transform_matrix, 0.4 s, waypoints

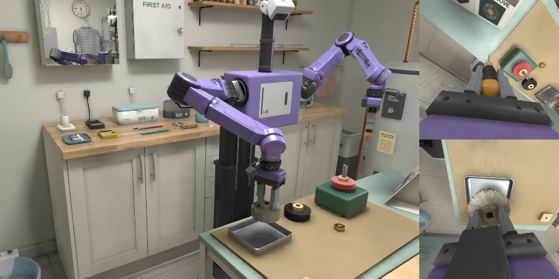R 437 -336 141, 0 1 -100, 97 24 0, 39. L 421 265 322, 0 0 -100, 48 -88 0, 30. Base. Camera 1137 -1088 657, -77 56 -29, 58 81 2
right matrix: -0.241 0.970 -0.002 0.437 0.970 0.241 0.006 -0.336 0.007 -0.001 -1.000 0.141; gripper: 0.039
left matrix: 0.876 0.482 -0.002 0.421 0.482 -0.876 -0.001 0.265 -0.002 0.000 -1.000 0.322; gripper: 0.030
base: 0.000 0.000 0.000

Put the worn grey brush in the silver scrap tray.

right matrix: -0.243 0.970 -0.001 0.435 0.970 0.243 -0.001 -0.357 0.000 -0.001 -1.000 0.081; gripper: 0.029
left matrix: 0.876 0.482 -0.002 0.422 0.482 -0.876 0.000 0.266 -0.002 -0.001 -1.000 0.322; gripper: 0.021
